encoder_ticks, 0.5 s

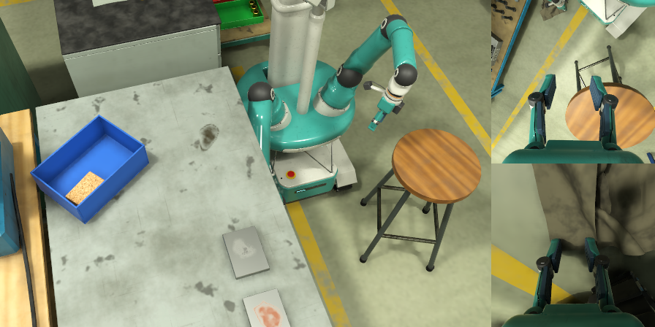R joints 26 101 87 -134 25 -33, 342 -195 18, 0 0 -100, -62 -78 0, 35. L joints -23 12 83 -7 88 59, 418 117 801, 0 -21 -98, -57 80 -17, 51. Torso joints 146. Camera 1357 -680 2222, -53 17 -83, 30 96 1
2349,3203,3036,526,2331,1671,35,1782,2180,2997,1965,3051,2718,51,146

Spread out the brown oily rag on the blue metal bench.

2351,3211,3024,533,2328,1663,35,1782,2181,2996,1965,3051,2718,51,146
